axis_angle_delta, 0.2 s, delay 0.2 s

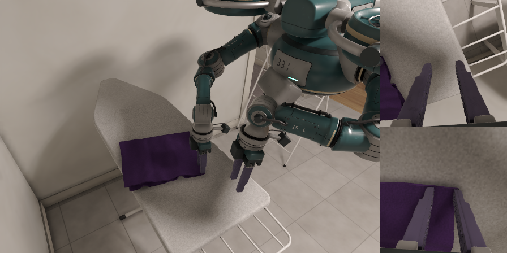R 375 -84 905, -1 0 -100, 33 94 0, 28. L 399 115 1035, 13 -5 -99, 34 94 0, 34. Camera 756 437 1585, -43 -67 -61, -84 54 0

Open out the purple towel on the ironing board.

right position: 0.0 0.0 -0.8; rotation: 0.60 -0.31 0.73 0.5
